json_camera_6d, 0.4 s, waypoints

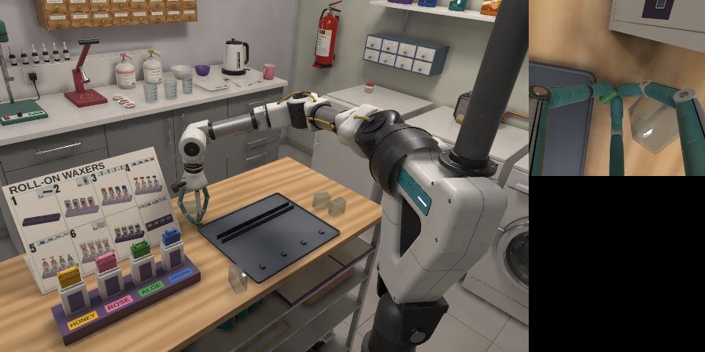R -234 154 1312, -6 86 50, -38 -48 79, 7, tips 0 -12 198, 6 4 198, -9 5 199. Base. Camera 811, 6 -87 -49
{"arm": {"position": [-0.234, 0.154, 1.312], "rotation": [-0.923, 0.145, -0.356, -0.380, -0.480, 0.790], "gripper": 0.007, "thumb": [0.000, -0.012, 0.198], "index": [0.006, 0.004, 0.198], "middle": [-0.009, 0.005, 0.199]}, "base": [0.000, 0.000, 0.000]}

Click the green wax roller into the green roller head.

{"arm": {"position": [-0.233, 0.148, 1.309], "rotation": [-0.923, 0.145, -0.356, -0.380, -0.480, 0.790], "gripper": 0.000, "thumb": [0.000, -0.009, 0.197], "index": [0.005, 0.003, 0.197], "middle": [-0.005, 0.001, 0.197]}, "base": [0.000, 0.000, 0.000]}
